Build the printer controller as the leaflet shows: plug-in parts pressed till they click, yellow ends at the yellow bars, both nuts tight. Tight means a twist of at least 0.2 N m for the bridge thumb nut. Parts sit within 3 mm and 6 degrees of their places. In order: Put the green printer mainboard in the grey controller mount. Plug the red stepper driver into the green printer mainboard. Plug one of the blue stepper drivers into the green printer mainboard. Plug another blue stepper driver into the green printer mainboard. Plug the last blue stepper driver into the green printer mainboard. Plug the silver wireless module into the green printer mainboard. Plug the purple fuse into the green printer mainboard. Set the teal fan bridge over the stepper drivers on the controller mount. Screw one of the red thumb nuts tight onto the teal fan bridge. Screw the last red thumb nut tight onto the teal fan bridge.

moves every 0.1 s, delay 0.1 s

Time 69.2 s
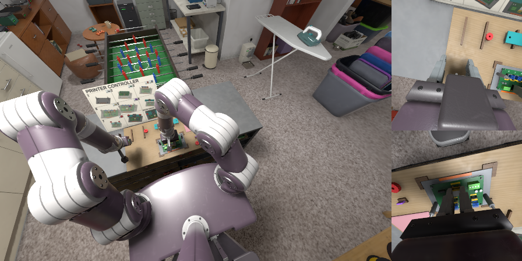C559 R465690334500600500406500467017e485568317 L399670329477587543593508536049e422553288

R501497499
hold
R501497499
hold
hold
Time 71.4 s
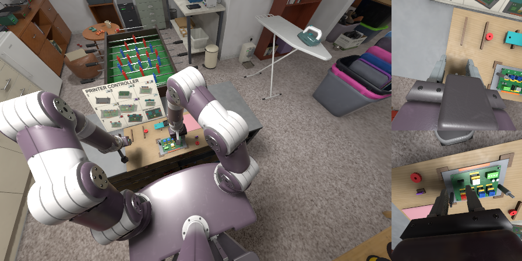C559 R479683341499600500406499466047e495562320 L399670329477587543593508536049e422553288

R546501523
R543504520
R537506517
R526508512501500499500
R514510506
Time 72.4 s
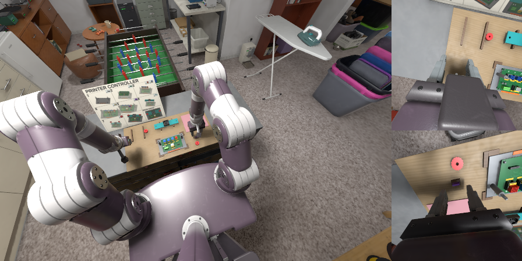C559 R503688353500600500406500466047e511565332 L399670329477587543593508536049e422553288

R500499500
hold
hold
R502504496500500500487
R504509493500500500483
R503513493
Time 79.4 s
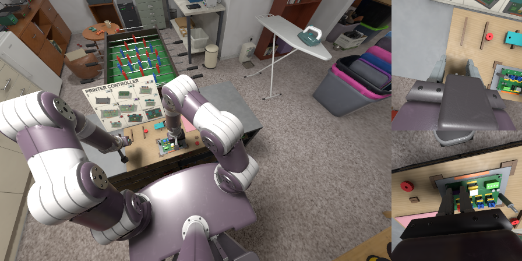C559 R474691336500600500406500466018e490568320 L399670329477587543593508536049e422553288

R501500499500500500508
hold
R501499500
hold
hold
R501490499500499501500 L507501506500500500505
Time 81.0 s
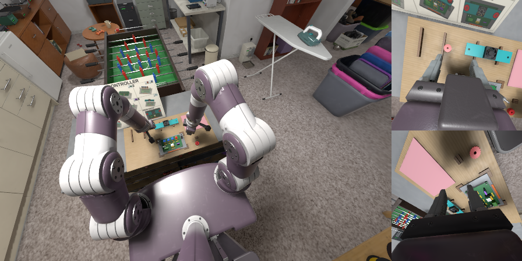C559 R497672354486595527498527404049e517554312 L429675361481587545594502535068e443562305

R538487530519461484500 L536507537501501499500
R537490530518464482500 L533509535
R535493528516469482505 L529512532501501499500
R526498520512480486500 L520512522
R516504512506493493497 L511511512
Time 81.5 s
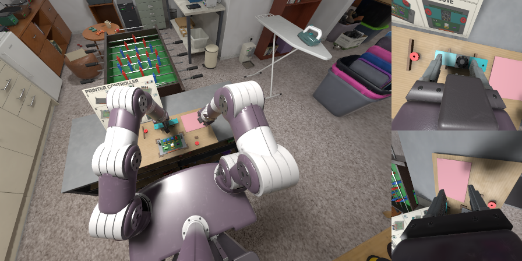C560 R514668368489588545558543431054e528559304 L445681377482587546594501534068e451571314

R508504505 L504507505501500499500
R502501501501501499500 L501504502
R500499500
hold
hold
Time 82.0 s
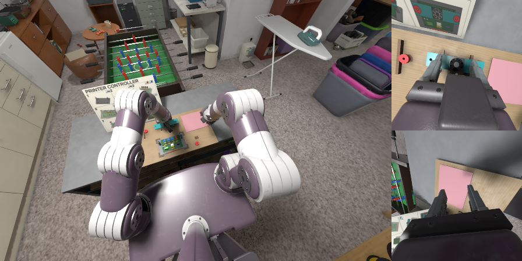C559 R517670371491587548562543434051e530563302 L447684380483587546594500534068e453575316

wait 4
R498499498 L500499498
hold
R499499499
L499499498
hold
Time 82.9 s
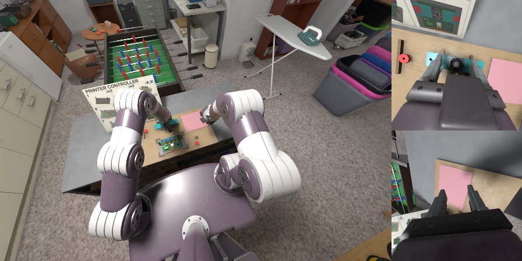C559 R516670371491587548562543434051e529564302 L447684380483587547594500534068e453575316

L500499498501500500483
L501503498
L503508499500501500500
L502511499
L501512499
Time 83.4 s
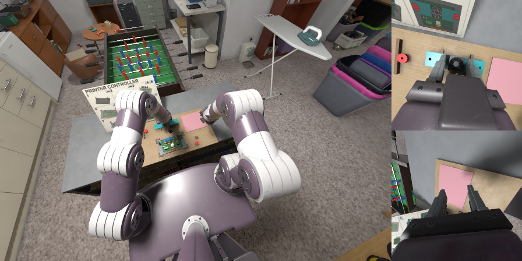C559 R516670371491587548562543434051e529564302 L447687380483587547594500534051e454578317

L500510499
L500506499
L499503498
hold
hold
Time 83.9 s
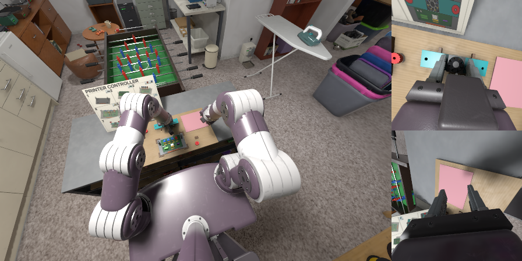C559 R516670371491587548562543434051e530564302 L448691379483587547594500534051e454581318

hold
L500499499500500500460
L500499499500500500460
L500499499500500500460
L500499499501500500490
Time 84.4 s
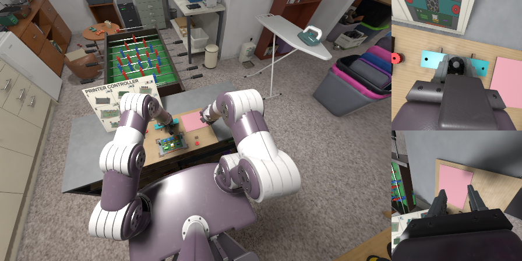C559 R516670371491587548562543434051e529564302 L448691379483587547594500534039e454581318

L500498499501500500490
L499495499500500500490
L499492499
L499488498
L500488497
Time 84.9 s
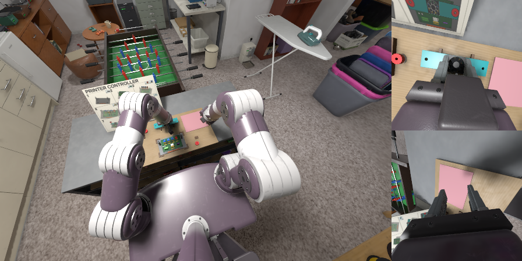C560 R516670371491587548562543434051e530564302 L448688379483587547594500533039e454578317

L500489498
L500492499
hold
hold
L501491495
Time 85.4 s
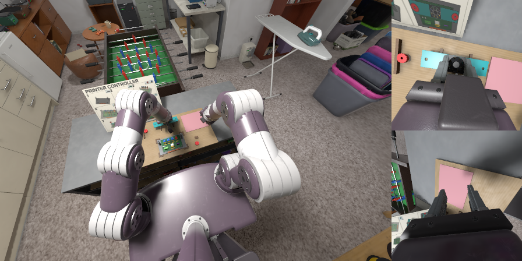C559 R516670371491587548562543434051e529564302 L448685379483587547594500533039e454576316

L503483488
L507479475
L511478462
L514480454
L515485450500500501500
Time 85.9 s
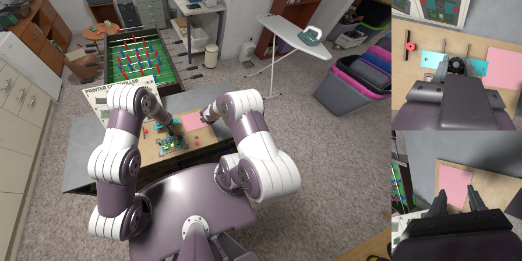C559 R516670371491587548562543434051e529564302 L452674365483586548594500533039e457563307

L515491450
L514496456
L509502469499499500500
L505507482
L502506490
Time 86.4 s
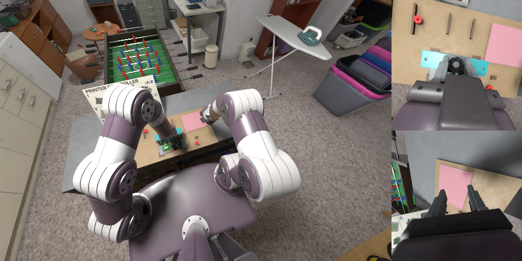C559 R516670371491587548562543434051e529564303 L458674347482586547594501534039e463558300

hold
L500500498
hold
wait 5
L500501498500501500500
L501503497
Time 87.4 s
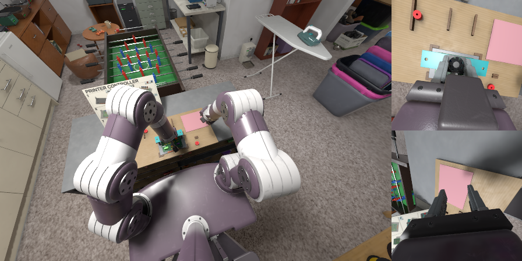C559 R516670371491587548562543434051e529564303 L459674346482586547594501534039e464558300

hold
L500500498
L500501499
L500502499
L500503498
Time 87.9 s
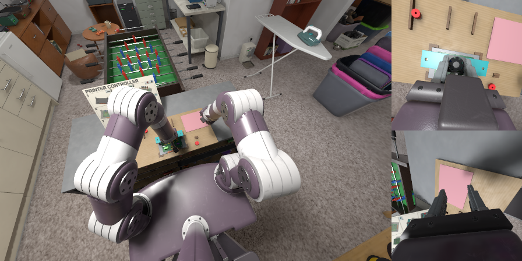C559 R516670371491587548562543434051e529564303 L459676345482586547594501533039e464559300

L500503498
L499503499
L500503499500501500500
hold
hold
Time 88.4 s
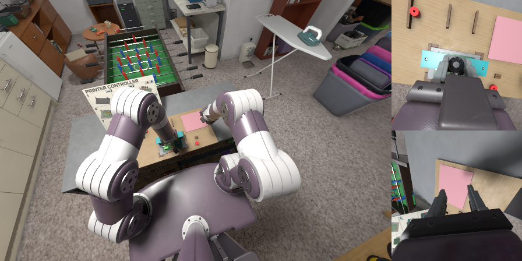C559 R516670371491587548562543434051e529564303 L459678345483586547594501533039e464561301

hold
L499502498
L499505498
L500507498
L500506499
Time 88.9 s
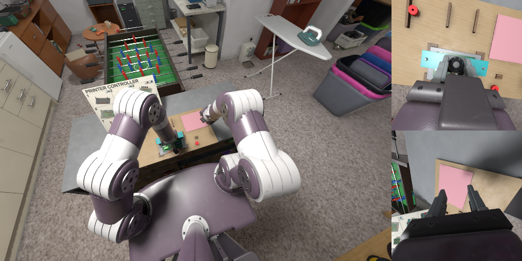C559 R516670371491587548562543434051e529564303 L459680345482586547594501533039e465563302

L500503499
hold
hold
hold
L499500498
L499500498500500501514
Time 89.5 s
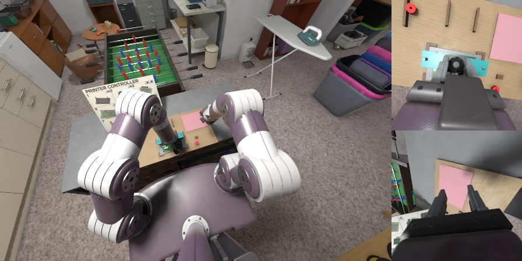C559 R516670371491587548562543434051e529564303 L459681346483586548594501533039e465564303

L499500498500500501512
hold
hold
hold
hold
R496503491494500499500 L500490499
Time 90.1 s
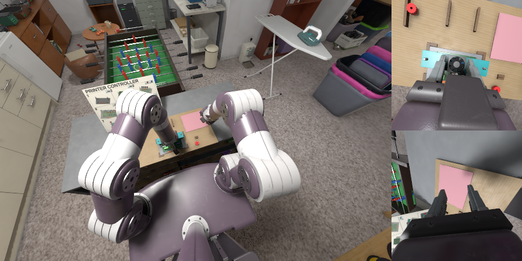C559 R516670371491587548562543434051e529564303 L459681345482586547594501533051e465564303

R492508483488500499504 L498481498
R486512473484499499500 L486478496499500500500
R483513466483499498497 L475480493499499501500
R488508475488500498500 L481487494
L492495496
